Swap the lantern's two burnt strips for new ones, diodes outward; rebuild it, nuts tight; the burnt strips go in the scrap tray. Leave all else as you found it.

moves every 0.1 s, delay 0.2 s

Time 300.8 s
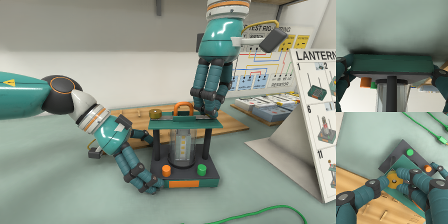C524 R518526314500600501422500437008t500487643i512514645m488512645e589448297 L489559311572569501499500600103t500561645i512440647m488441647e402501253 E484524

R500501499499561500500i500492497
R500501499500561500500e498494499 Lt500460497i500534499m500532499
R500500500500560500500t500508497m500494498
R499500500500560500500
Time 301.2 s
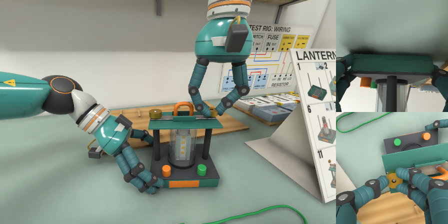C524 R518525313500600500405500532008t500487643i512513645m488512645e588445296 L489559311572569501499500600103t500561645i512441647m488441647e402501253 E484524

R499501500500561500500t500508497e497494499
R499501500500561500500i500494498
R499500500500561500500t500508497i500495498
R499501500500560500500t500508497m500495498e496493499
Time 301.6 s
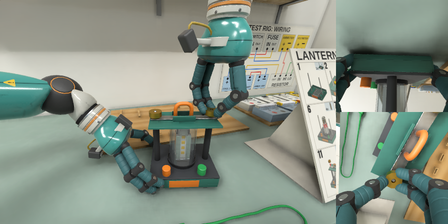C524 R518525313500600500456500590008t500487644i512513645m488511645e587443296 L489559311572569501499500600103t500561645i512441647m488441647e402501253 E484524

R499501501500560500500t500506498i500496499m500496499
R499501501500560500500t500503499i500498499m500498499
R499501501500553500500t500500499i500500499m500500499e496493499
R500499501500511500500t500499500i500501500m500501500
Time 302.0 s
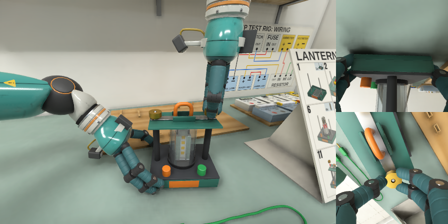C524 R517526313500600500552500585012t500484645i512514646m488513646e585440296 L489559311572569501499500600103t500561645i512441647m488441647e402501253 E484524

R500497500500466500500t500499500i500502500m500502500
R500497500500444500500t500498500i500503500m500503500
R500498500500440500500t500495500i500506500m500507500e503504501
R500498500500439500500t500494500i500506500m500508500
